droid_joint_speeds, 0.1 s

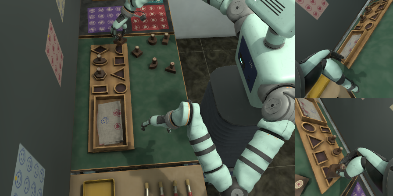R joints 58 74 -45 87 100 -63 18, 599 -350 125, -1 0 -100, 91 40 -1, 15, tips 13 24 104, 17 52 105, 3 52 105. L joints 45 53 -28 129 80 -110 81, 473 173 137, 0 1 -100, -97 26 0, 81, tips 13 10 103, 18 -89 104, 3 -90 106. Torso joints 205. Base. Camera 581 623 1095, -7 -53 -85, -100 9 3

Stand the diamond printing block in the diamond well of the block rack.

[0.41, -0.59, -0.08, -0.99, -0.11, -0.11, -0.11, 1.00, 0.000, 0.000, 0.000, 0.000, 0.000, 0.000, 0.000, 0.000, 0.000, 0.00, 0.00, 0.00, 0.00, 0.00, 0.00, 0.00, 0.00, 0.000, 0.000, 0.000, 0.000, 0.000, 0.000, 0.000, 0.000, 0.000, 0.000, 0.000, 0.000, 0.00]
